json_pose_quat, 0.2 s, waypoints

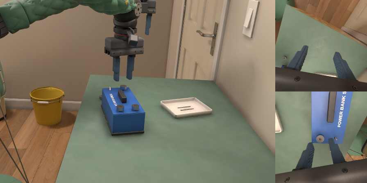R 649 -255 112, 0 0 -100, -90 -44 0, 35. L 717 19 202, -1 0 -100, 98 20 -1, 60. Camera 598 -1126 416, 11 92 -38, 99 -9 7
{"right": {"position": [0.649, -0.255, 0.112], "rotation": [0.000, 0.849, -0.528, 0.000], "gripper": 0.035}, "left": {"position": [0.717, 0.019, 0.202], "rotation": [0.003, -0.634, -0.774, 0.001], "gripper": 0.060}}

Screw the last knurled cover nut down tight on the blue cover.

{"right": {"position": [0.643, -0.248, 0.118], "rotation": [0.000, 0.888, -0.460, 0.000], "gripper": 0.033}, "left": {"position": [0.716, 0.019, 0.203]}}
